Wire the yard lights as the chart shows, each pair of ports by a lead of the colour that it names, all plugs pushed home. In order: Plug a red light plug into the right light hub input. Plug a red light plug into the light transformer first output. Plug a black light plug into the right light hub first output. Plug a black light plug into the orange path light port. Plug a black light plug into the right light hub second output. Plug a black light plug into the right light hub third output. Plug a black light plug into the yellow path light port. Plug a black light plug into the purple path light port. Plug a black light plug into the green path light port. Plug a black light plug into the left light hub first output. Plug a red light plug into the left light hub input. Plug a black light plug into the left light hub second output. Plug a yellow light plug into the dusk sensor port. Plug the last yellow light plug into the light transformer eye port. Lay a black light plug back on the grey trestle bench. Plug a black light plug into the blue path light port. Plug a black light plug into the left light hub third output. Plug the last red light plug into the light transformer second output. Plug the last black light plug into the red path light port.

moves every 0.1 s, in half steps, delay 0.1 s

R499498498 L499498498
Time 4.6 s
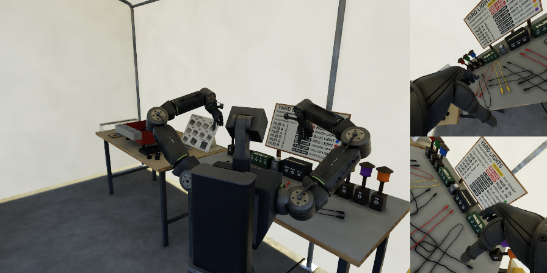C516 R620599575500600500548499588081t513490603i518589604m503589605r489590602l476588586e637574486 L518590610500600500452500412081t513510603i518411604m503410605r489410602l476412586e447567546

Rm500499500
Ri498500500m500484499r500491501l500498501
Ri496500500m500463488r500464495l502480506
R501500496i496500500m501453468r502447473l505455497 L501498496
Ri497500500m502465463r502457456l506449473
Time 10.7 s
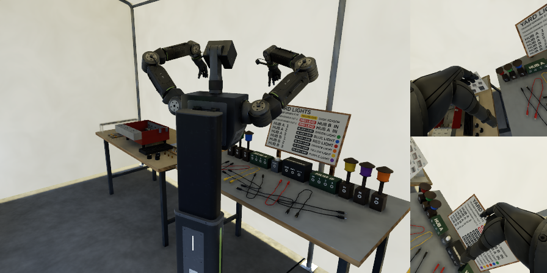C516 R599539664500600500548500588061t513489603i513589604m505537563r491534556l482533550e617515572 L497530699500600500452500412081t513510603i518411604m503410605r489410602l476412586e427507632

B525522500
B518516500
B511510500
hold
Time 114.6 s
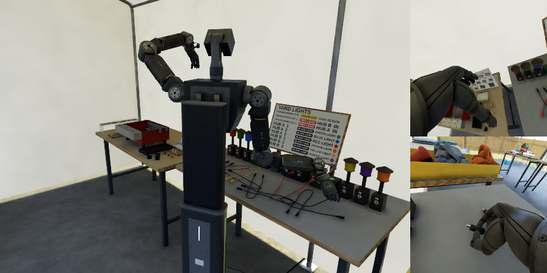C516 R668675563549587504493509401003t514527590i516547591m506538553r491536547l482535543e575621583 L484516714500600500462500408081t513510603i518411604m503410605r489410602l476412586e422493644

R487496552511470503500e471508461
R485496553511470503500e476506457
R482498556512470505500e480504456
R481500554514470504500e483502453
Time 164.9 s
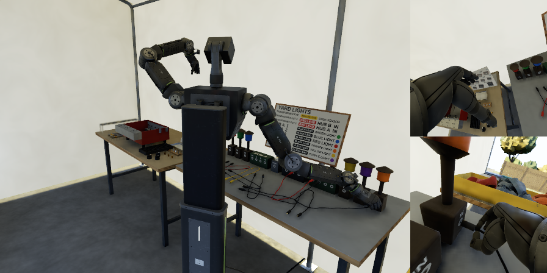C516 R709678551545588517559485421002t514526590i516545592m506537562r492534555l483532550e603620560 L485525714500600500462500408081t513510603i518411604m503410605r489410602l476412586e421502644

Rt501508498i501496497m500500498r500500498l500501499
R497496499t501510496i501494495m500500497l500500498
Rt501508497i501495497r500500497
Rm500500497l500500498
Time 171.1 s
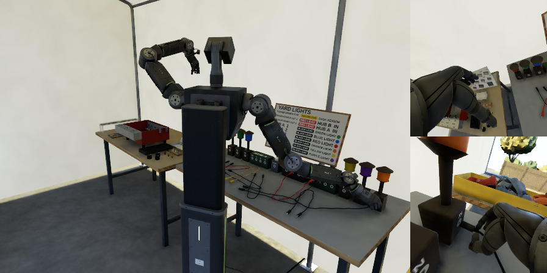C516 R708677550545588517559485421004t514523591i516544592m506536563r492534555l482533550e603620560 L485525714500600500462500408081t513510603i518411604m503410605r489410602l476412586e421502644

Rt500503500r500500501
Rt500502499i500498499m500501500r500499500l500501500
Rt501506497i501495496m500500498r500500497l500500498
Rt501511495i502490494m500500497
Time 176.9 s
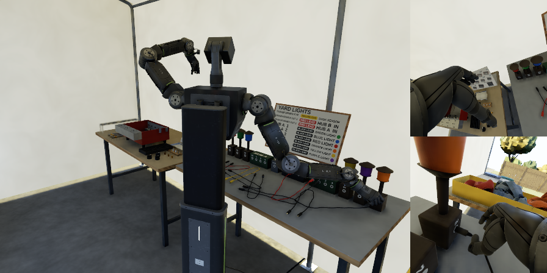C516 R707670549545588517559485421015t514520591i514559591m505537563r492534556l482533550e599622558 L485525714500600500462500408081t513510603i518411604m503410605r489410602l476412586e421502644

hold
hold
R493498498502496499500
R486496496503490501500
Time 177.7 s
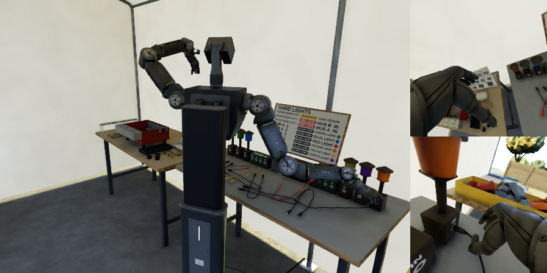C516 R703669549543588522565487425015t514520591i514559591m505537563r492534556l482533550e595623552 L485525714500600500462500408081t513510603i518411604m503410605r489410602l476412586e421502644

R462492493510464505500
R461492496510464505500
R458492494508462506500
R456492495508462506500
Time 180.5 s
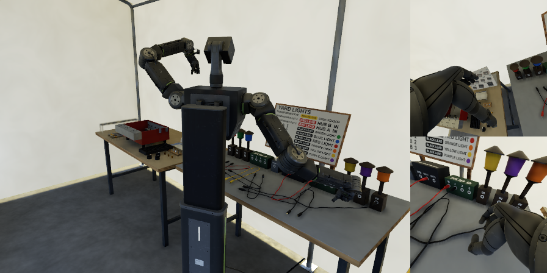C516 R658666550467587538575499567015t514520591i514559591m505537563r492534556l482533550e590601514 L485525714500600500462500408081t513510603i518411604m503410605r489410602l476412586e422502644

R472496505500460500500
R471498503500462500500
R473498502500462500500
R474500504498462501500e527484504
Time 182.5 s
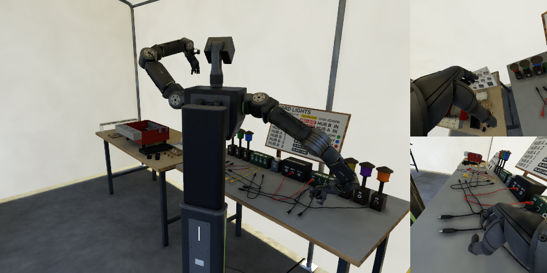C516 R634671550453587485468499595015t514520591i514559591m505537563r492534556l482533550e614584519 L485525714500600500462500408081t513510603i518411604m503410605r489410602l476412586e422502644

R475514500500462500500e531486526
R475516500500462500500e530488528
R475516500500462500500e530488528
R475512500500464500500e527488527
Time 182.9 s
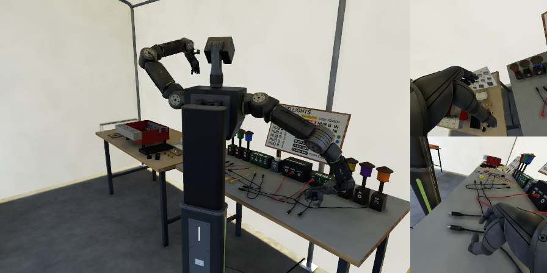C516 R630674550457587474447499585015t514520591i514559591m505537563r492534556l482533550e619582523 L485525714500600500462500408081t513510603i518411604m503410605r489410602l476412586e422502644

R477510499500466500500e519492521
R480508498500472500500e513498515
R485508498500478500500e508500512
R487506500500484500500e507498510
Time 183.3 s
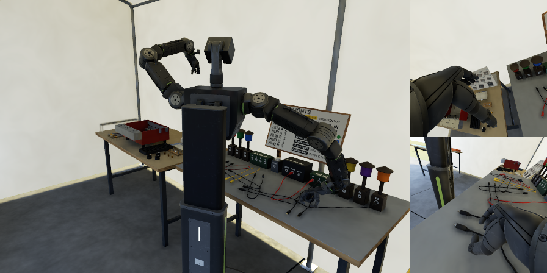C516 R626676550464587466431499572015t514520591i514559591m505537563r492534556l482533550e623581527 L485525714500600500462500408081t513510603i518411604m503410605r489410602l476412586e422502644

hold
hold
hold
hold
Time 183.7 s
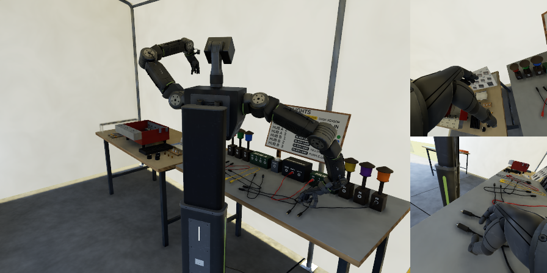C516 R625677550466587463426499567015t514520591i514559591m505537563r492534556l482533550e624580529 L485525714500600500462500408081t513510603i518411604m503410605r489410602l476412586e422502644

hold
R492500494
R485502492500502500500
R477506488500504500500
R470510486500506500500
R465518484500508500500
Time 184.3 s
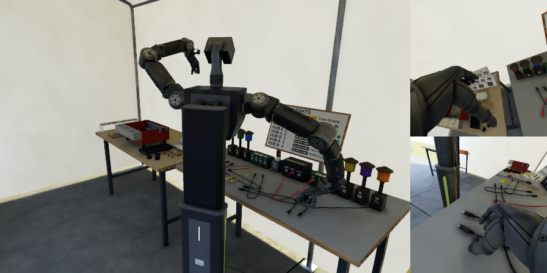C516 R623677549466587464426499568015t514520591i514559591m505537563r492534556l482533550e624580528 L485525714500600500462500408081t513510603i518411604m503410605r489410602l476412586e422502644

R465524482500508500500
R473530481
R483532486
R489530493
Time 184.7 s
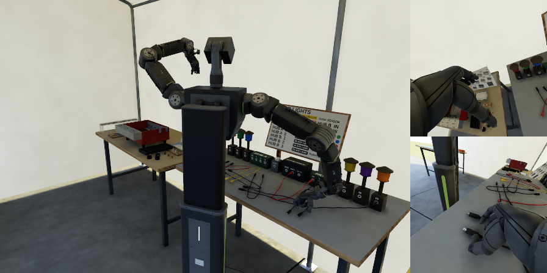C516 R617681546464586465429499571015t514520591i514559591m505537563r492534556l482533550e621582525 L485525714500600500462500408081t513510603i518411604m503410605r489410602l476412586e422502644

R494524495
hold
R497506499
hold
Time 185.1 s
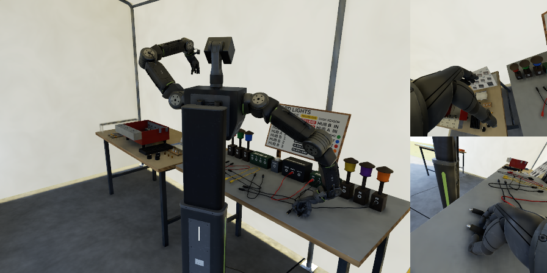C516 R616686545464586465430499571015t514520591i514559591m505537563r492534556l482533550e618587526 L485525714500600500462500408081t513510603i518411604m503410605r489410602l476412586e422502644

hold
hold
hold
hold
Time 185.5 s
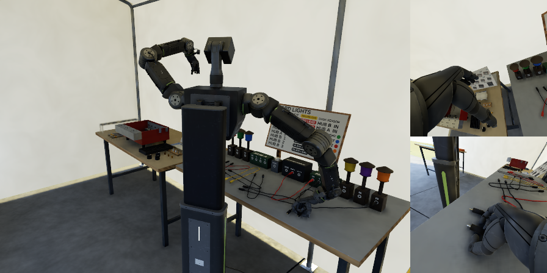C516 R616686545464587465429499571015t514520591i514559591m505537563r492534556l482533550e618587526 L485525714500600500462500408081t513510603i518411604m503410605r489410602l476412586e422503644

hold
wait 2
R500500500
R500502500
hold
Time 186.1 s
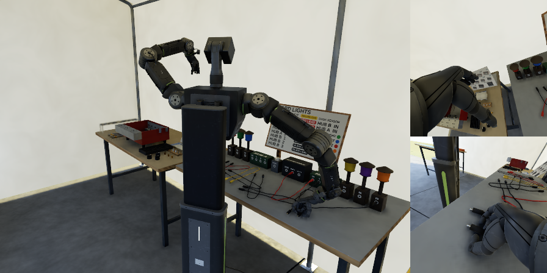C516 R616686545464587465429499571015t514520591i514559591m505537563r492534556l482533550e618587526 L485525714500600500462500408081t513510603i518411604m503410605r489410602l476412586e422502644

R497502499t501503500i500497500
Rt500505500i500495500
Rt500504500
Rt500503500i500495500
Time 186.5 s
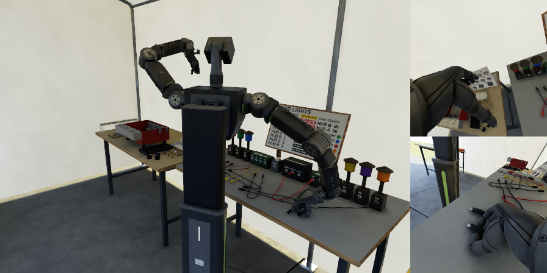C516 R616687545464587465429499571010t514524591i514555591m505537562r492534556l482533550e618588526 L485525714500600500462500408081t513510603i518411604m503410605r489410602l476412586e422502644

Ri500495500
Rt500502500i500495500
Rt500502500i501495500
Rt500503500i501495500
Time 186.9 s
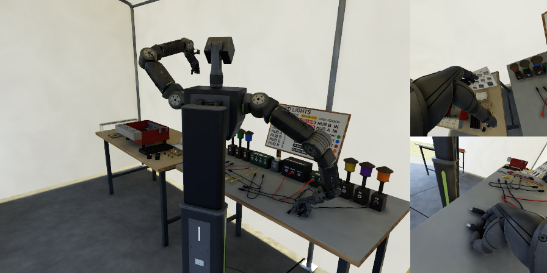C516 R616687545464587465429499571005t514526591i515550592m505537562r492534556l482533550e618588526 L485525714500600500462500408081t513510603i518411604m503410605r489410602l476412586e422503644

Rt500499500i500499500
Rt500503498i500496498m500500499r500500499l500500499
Rt501509496i502491495m500500497r500500497l500500498
Rt501512494i502488493l501500498
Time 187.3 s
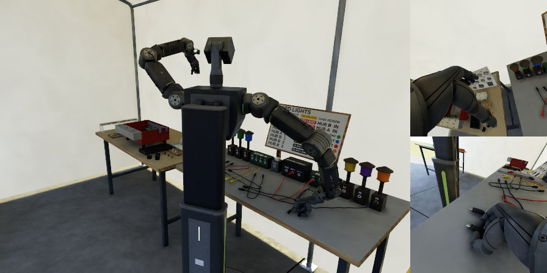C516 R616687545464587465429499571004t514526590i515548592m505537561r492534555l482533550e618588526 L485525714500600500462500408081t513510603i518411604m503410605r489410602l476412586e422503644

Rt501508497i501492496m500500497l501500498
Rt501505498i499495497m500500497r500500498l501500498
Ri498495498r500500498l500500498
Rm500500497r500500498l500500498
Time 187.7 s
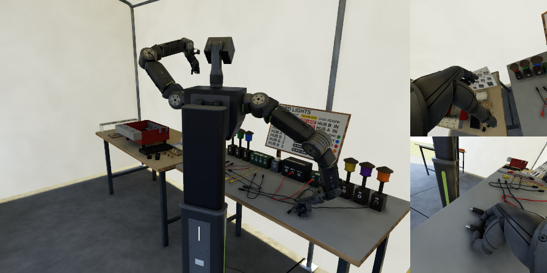C516 R616687545464587465429499571003t514527590i516547592m505537557r492534552l483533547e618588526 L485525714500600500462500408081t513510603i518411604m503410605r489410602l476412586e422502644

R499498498r500500498l500500498
R499492498
R499482498m500500498r500500498l500501498
R497468499
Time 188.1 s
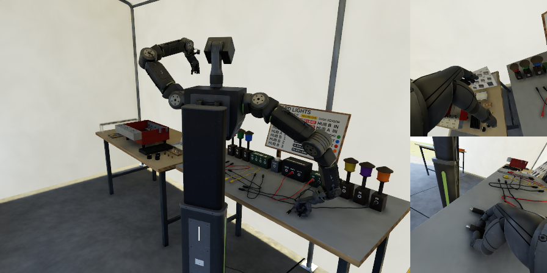C516 R616686545464587465429499571003t514527590i516548592m505537555r492534550l483533545e618587526 L485525714500600500462500408081t513510603i518411604m503410605r489410602l476412586e422503644

R497458499500502500500
R503454503500512500500m500501499r499501499l500501499
R509456508500522500500t501506497i501493496
R511464509500528500500t501508497
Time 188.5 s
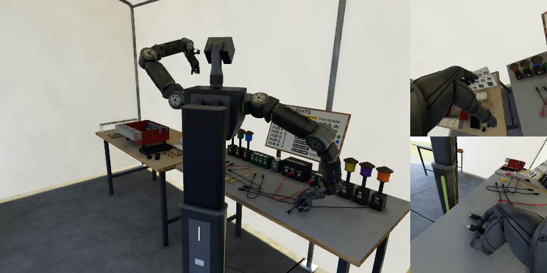C516 R616679545463587466432500573003t514527590i516547592m505538553r492534548l482534543e620580524 L485525714500600500462500408081t513510603i518411604m503410605r489410602l476412586e422502644

R514472510500530500500i502491495r500501499
R514480510500532500500t501510496i502491494l500501500
R514484510500532500500t501511495i502490493r500501499
R514488510500532500500t501510496i501491495r500501499e476506476
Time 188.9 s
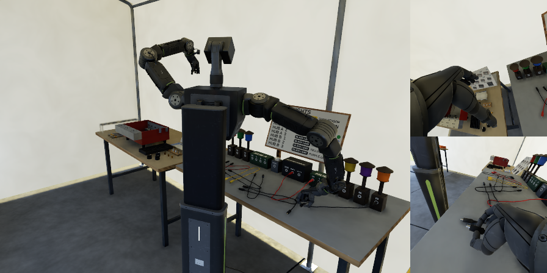C516 R619674548458587473447500585003t514527590i516547592m505538553r492535547l482535543e620575521 L485525714500600500462500408081t513510603i518411604m503410605r489410602l476412586e422503644

R514490510500532500500t501506497i501494497e468514472
R514492510502532499500t501505498i500495498e461518470
R513492508502532499500e460518473
R511492507500532500500e460520473
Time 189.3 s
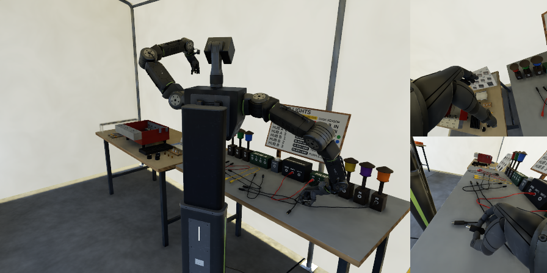C516 R622673550454587482464500593003t514527590i516547592m505538553r492536547l482535543e615577517 L485525714500600500462500408081t513510603i518411604m503410605r489410602l476412586e422503644

R511492507500532500500e459520475
R511494509500532500500e457522476
R513494508500532500500e456524480
R513496508500532500500e456526480
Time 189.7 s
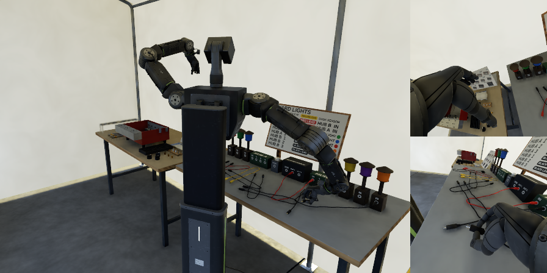C516 R624672552451587492483500598003t514527590i515547592m505538553r492536547l482535543e608580512 L485525714500600500462500408081t513510603i518411604m503410605r489410602l476412586e422502644

R513496508500532500500e455524483
R511498509500532500500e455526485
R512498511502532499500e454526487
R512498511499532498500e455526489
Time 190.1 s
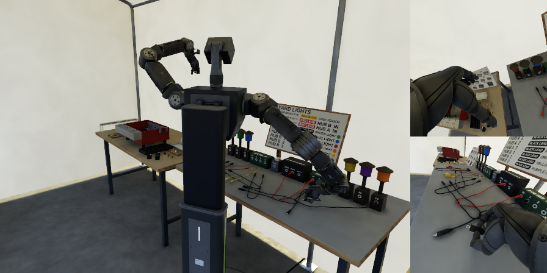C516 R626671554450587501502500600003t514527590i515547592m505538553r492536547l482535543e601585509 L485525714500600500462500408081t513510603i518411604m503410605r489410602l476412586e422503644

R512496511499534498500e453526492
R511496513500534500500e454528494
R511496513500532500500e453530498
R511498513500532500500e454530500
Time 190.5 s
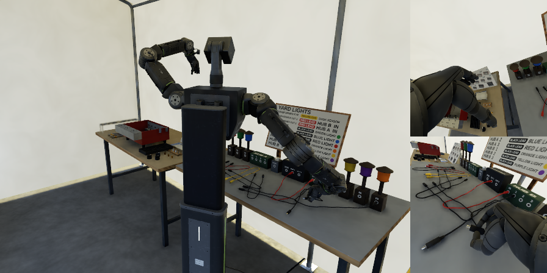C516 R629670557452587512525500597003t514527590i515547592m505538553r492536547l482535543e591591507 L484525714500600500462500408081t513510603i518411604m503410605r489410602l476412586e422503644

R511498513500532500500e454530502
R511498513498532501500e456528501
R511498513498532501500e461522502
R509498514498532501500e461520502
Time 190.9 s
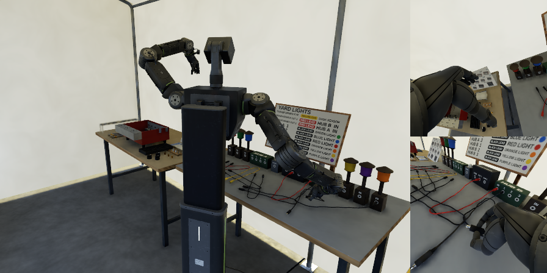C516 R631670559454587519541501591003t514527590i515547592m505538553r492536547l482535543e585595508 L484525714500600500462500408081t513510603i518411604m503410605r489410602l476412586e422503644

R508498512498532501500e459520504
R508498512498532501500
R510498512498532501500
R510498512498532501500
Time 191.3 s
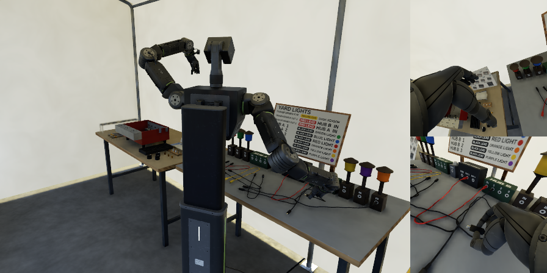C516 R632670562458587527558503582003t514527590i515547592m505538553r492536547l482535543e579598508 L484525714500600500462500408081t513510603i518411604m503410605r489410602l476412586e422502644

R512498513498532501500
R511500513498532501500e474512504
R511500513499532503500e469520510
R511498513499532503500e471518509
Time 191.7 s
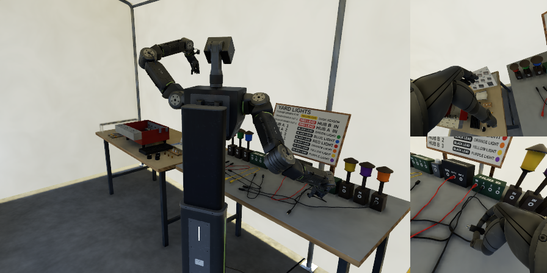C516 R635670564463587533572504569003t514527590i515547592m505538553r492536547l482535543e575599508 L484525714500600500462500408081t513510603i518411604m503410605r489410602l476412586e422502644

R510498512499532503500
R509498514499532503500
R508498512499530503500
R505498509498522501500
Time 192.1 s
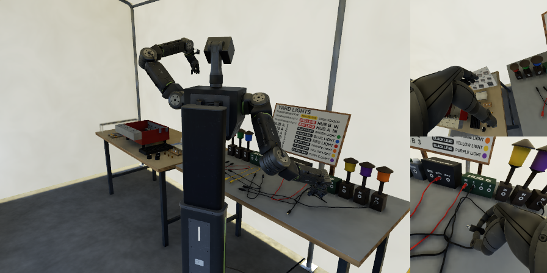C516 R636670567469586539584506554003t514527590i515547592m505538553r492536547l482535543e571601509 L484525714500600500462500408081t513510603i518411604m503410605r489410602l476412586e422502644

hold
hold
hold
hold
hold
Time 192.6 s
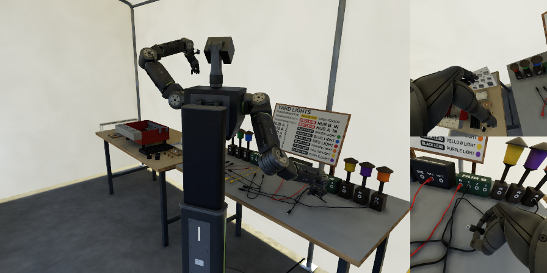C516 R637669568471587541588507548003t514527590i515547592m505538553r492536547l482535543e569601509 L484525714500600500462500408081t513510603i518411604m503410605r489410602l476412586e422502644

hold
R500502500
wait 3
R503500503499510504500
R507500508500520506500
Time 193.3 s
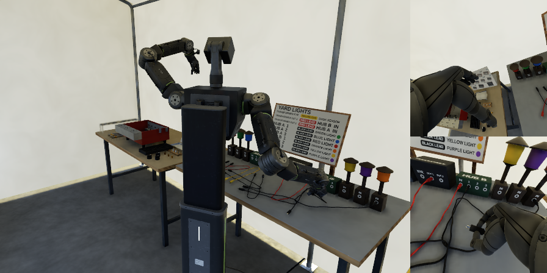C516 R637670568471587541588507548003t514527590i515547592m505538553r492536547l482535543e569601509 L484525714500600500462500408081t513510603i518411604m503410605r489410602l476412586e422502644

R511500513500528506500
R512498517499530504500
R513500515499532503500
R513500515499532503500
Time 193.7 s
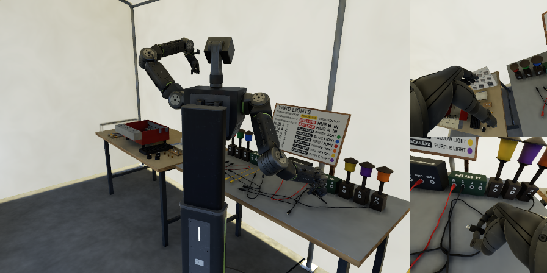C516 R639670570474586544593510535003t514527590i515547592m505538553r492536547l482535543e569602510 L484525714500600500462500408081t513510603i518411604m503410605r489410602l476412586e422502644

R511500515499532504500
R512496517499532504500
R512496517497532505500
R512498517497532505500
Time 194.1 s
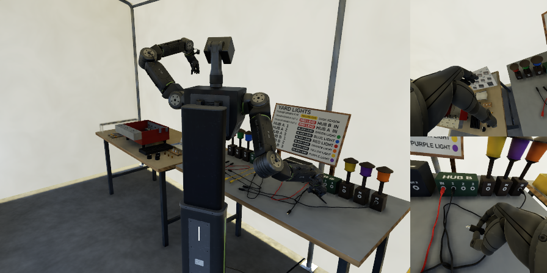C516 R641670573481586548598513516003t514527590i515547592m505538553r492536547l482535543e565607514 L484525714500600500462500408081t513510603i518411604m503410605r489410602l476412586e422502644

R511500515497532505500e482532537
R511502515500532506500e490524528
R509502516500532506500e498518521
R509504516498532507500e502518520
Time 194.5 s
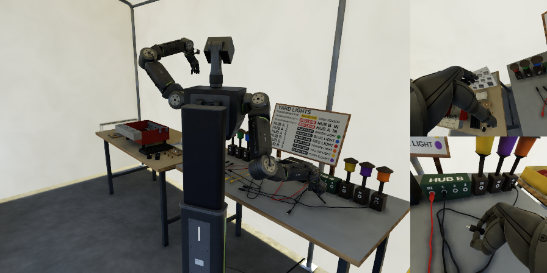C516 R644670577488585551598517494003t514527590i515547592m505538553r492536547l482535543e561614521 L484525714500600500462500408081t513510603i518411604m503410605r489410602l476412586e422502644

R509504516498530507500e504516520
R509504516498530507500e509516520
R509504516499530509500e510514520
R509502516499530509500e512514519
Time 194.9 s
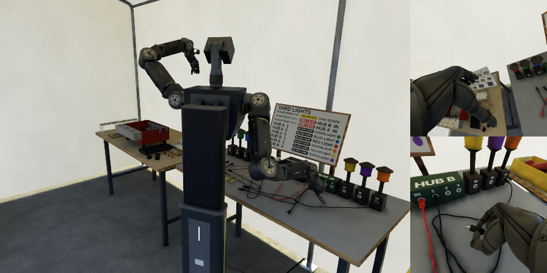C516 R645670579493586551595521478003t514527590i515547592m505538553r492536547l482535543e562616524 L484525714500600500462500408081t513510603i518411604m503410605r489410602l476412586e422502644

R509502516501530508500e516512518
R508502518501530508500e520512517
R508504518501532510500e524510516
R508504518501532510500e526510515
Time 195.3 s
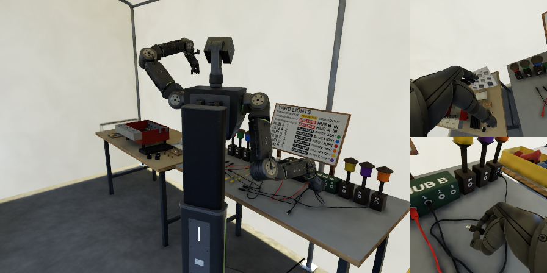C516 R647671583499585552587526459003t514527590i515547592m505538553r492536547l482535543e566618527 L484525714500600500462500408081t513510603i518411604m503410605r489410602l476412586e422502644

R509504516501530510500e530508514
R512506517501530510500e530508516
R512508517501530510500e525514526
R514508519503530510500
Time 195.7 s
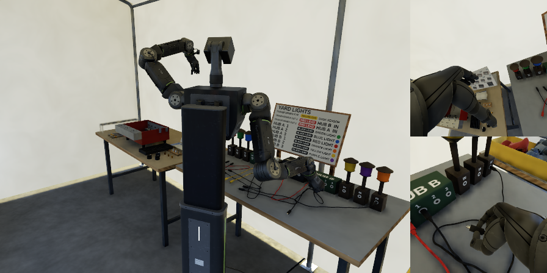C516 R649672586503585553578531446003t514527590i515547592m505538553r492536547l482535543e569620529 L484525714500600500462500408081t513510603i518411604m503410605r489410602l476412586e422502644

R515508522504530511500
R518508524506530511500e525518540
R522508529506530511500e537510532
R527508531505530509500e541510537
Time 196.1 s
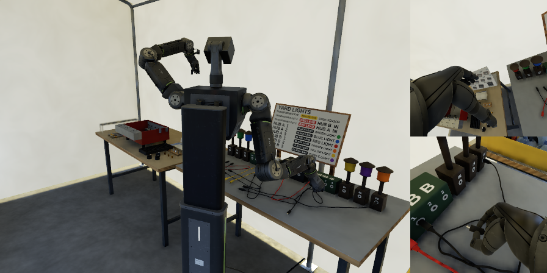C516 R652674590508584554563538432003t514527590i515547592m505538553r492536547l482535543e574623537 L484525714500600500462500408081t513510603i518411604m503410605r489410602l476412586e422502644

R537510537504526507500
R544514541504522507500
R545514542502514506500
R542512539t501507497
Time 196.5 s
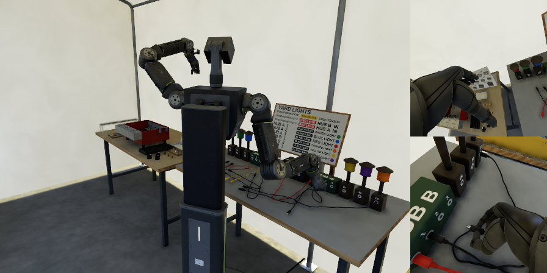C516 R659676597512583554550543424003t514527590i515547592m505538553r492536547l482535543e582626547 L484525714500600500462500408081t513510603i518411604m503410605r489410602l476412586e422502644

R534508529t502508496i502493496
R525504519t502509496i502492496
Rt501508496i501493496
R505498503t501506498i500495498
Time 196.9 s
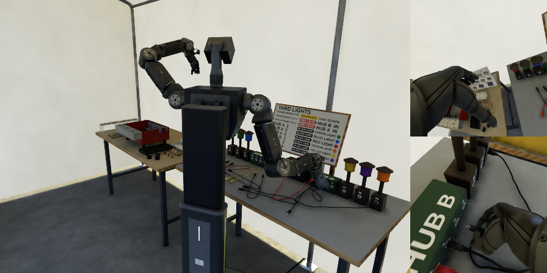C516 R664677602512583554548543423003t515527590i517547592m505538553r492536547l482535543e586626552 L485525714500600500462500408081t513510603i518411604m503410605r489410602l476412586e421502644

hold
hold
Ri500495497
hold
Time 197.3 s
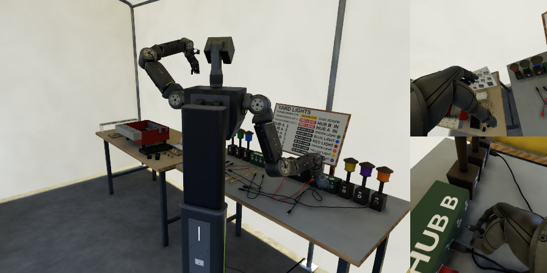C516 R665677603512583554548543423003t515527590i516547592m505538553r492536547l482535543e587626553 L484525714500600500462500408081t513510603i518411604m503410605r489410602l476412586e421502644

hold
hold
R502498499502500499500
R503496503
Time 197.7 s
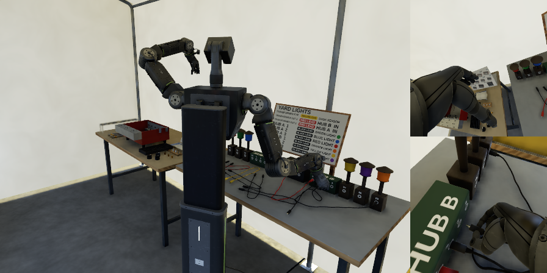C516 R665677603512583554548543423003t515527590i515547592m505538553r492536547l482535543e587626553 L484525714500600500462500408081t513510603i518411604m503410605r489410602l476412586e421502644

R506494505501500497500
R506494505
R504496501
hold
